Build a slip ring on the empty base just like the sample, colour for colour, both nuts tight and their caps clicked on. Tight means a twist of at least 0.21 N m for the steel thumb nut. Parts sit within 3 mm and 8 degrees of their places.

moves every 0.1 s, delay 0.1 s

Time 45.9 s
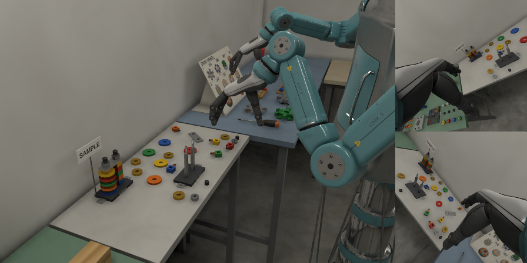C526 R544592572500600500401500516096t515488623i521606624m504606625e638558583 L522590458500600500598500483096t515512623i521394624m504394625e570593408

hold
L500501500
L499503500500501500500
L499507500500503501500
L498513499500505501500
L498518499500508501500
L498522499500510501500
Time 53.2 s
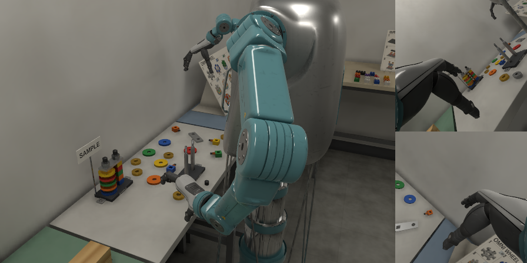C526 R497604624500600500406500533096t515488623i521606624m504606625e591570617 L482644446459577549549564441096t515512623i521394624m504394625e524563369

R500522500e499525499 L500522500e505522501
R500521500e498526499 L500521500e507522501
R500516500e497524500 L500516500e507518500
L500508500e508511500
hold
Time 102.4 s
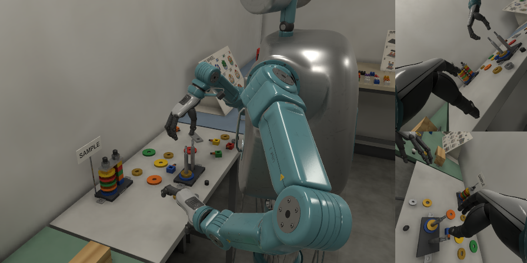C526 R484631522499600500416499446049t515515625i521578626m504578625e545623578 L482654446459577549549564441096t515512623i521394624m504394625e541588359

R497499506500482500500
R497499506500482500500t500501500
R497499506500482500500
R496500505500482500500m500499500
R495501505500481499500
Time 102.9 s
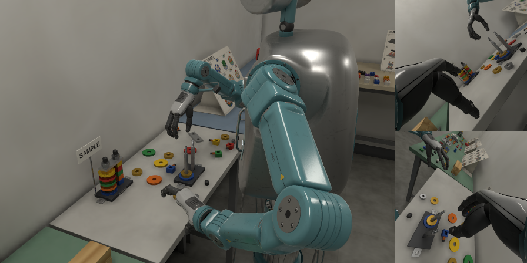C526 R482631525499600500438500421048t515515625i521578626m504578625e544618585 L482654446459577549549564441096t515512623i521394624m504394625e541588359

R494501505500481499500i500499500
R495500504500482500500
R495500503500482500500t500501500
R494500503500482500500
R494501503500482500500t500502500i500499500
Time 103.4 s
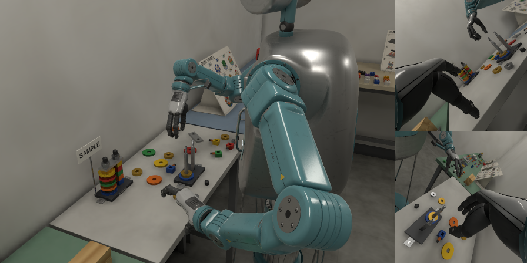C526 R480631527500600500468500405047t515516625i521577626m504578625e538613586 L482654446459577549549564441096t515512623i521394624m504394625e541588359

R494501503500482500500t500501500m500499500
R494500504500482500500
R494500505500482500500
R494500504500481500500i500499500m500499500
R493500504500481500500
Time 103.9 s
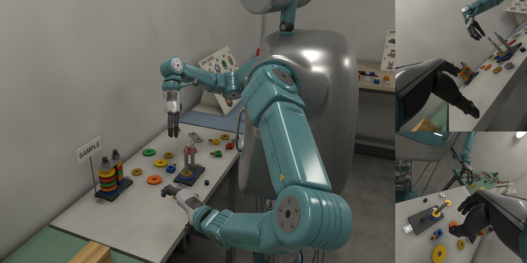C526 R476631529500600500501500400045t516517625i521577626m504577625e531609585 L482654446459577549549564441096t515512623i521394624m504394625e541588359

R493500504501482500500t499501500
R494502503501482500500
R495503503500482500500m500499500
R495503503500482500500e486488493
R495504502500482500500t500501500i500499500e485484496
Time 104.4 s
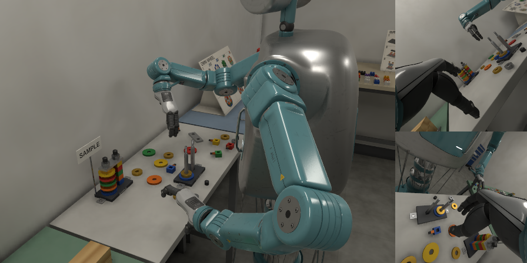C526 R473632531500600500534500406043t515518625i521576626m504576625e523604581 L482654446459577549549564441096t515512623i521394624m504394625e541588359

R495506502500482500500e485483497
R496508502500481500500e486484496
R497508501501481501500e487484494
R497508501501482501500t500501500i500499500m500499500e487484492
R497508501500482500500e487485490
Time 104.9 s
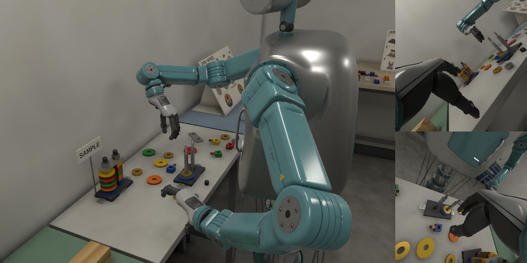C526 R471635532499600500564500423042t515518625i521575626m504575625e516595578 L482654446459577549549564441096t515512623i521394624m504394625e541588359

R496509500500482500500e487486488
R496511500500482500500e487487487
R497515500500482500500e488489485
R499526499500485500500e491495485
R501536499500488500500
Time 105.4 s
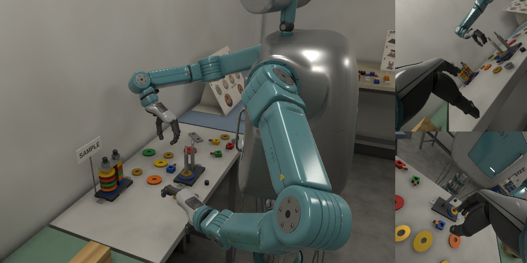C526 R469642532500600500585500447041t515519625i521574626m504574625e509588572 L482654446459577549549564441096t515512623i521394624m504394625e541588359

R502539499501493501500
R503535499501496501500
R503528499500497500500
R503522498500498500500
R503516498
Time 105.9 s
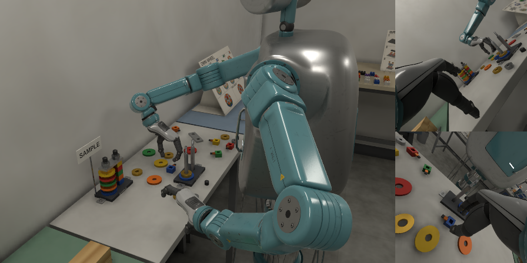C526 R471660532500600500590500457040t515519625i521574626m504574625e509593564 L482654446459577549549564441096t515512623i521394624m504394625e541588359

R502510499
R501504500500499500500
R501501500
hold
hold
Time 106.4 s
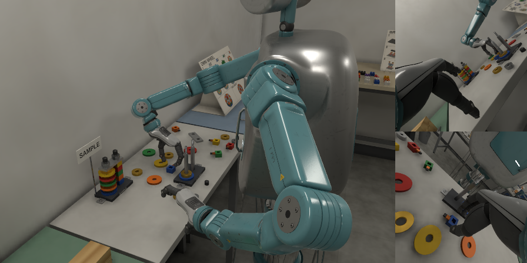C526 R471663531500600500591500458040t515519625i521574626m504574625e509595562 L482654446459577549549564441096t515512623i521394624m504394625e541588359

hold
R500502500
R500504500500501500500
R501508499
R502510499e500501498
R501510499
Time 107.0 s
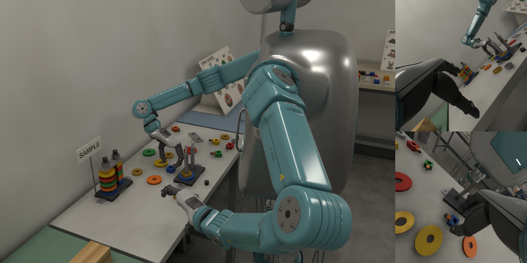C526 R472665531500600500590500457040t515519625i521574626m504574625e509596562 L482654446459577549549564441096t515512623i521394624m504394625e541588359

R500508500
R500507500
R500506500
R499504500
hold
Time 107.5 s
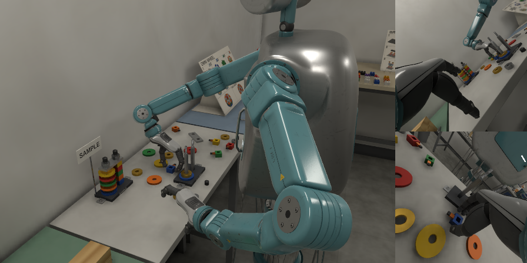C526 R472669531500600500590500457040t515519625i521574626m504574625e509597560 L482654446459577549549564441096t515512623i521394624m504394625e541588359

R500501500
R500501500
hold
hold
Rt500504500i500496500m500497500
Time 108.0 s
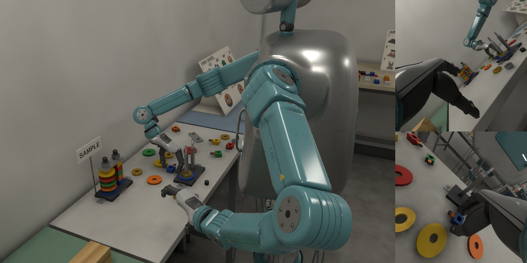C526 R472670531500600500590500457040t515519625i521574626m504574625e509597559 L482654446459577549549564441096t515512623i521394624m504394625e541588359

Rt500506500i500494500m500495500
Rt500506500i500494500m500495500
Rt500506500i500494500m500495500
Rt500506500i500494500m500495500
Rt500506500i500494500m500495500
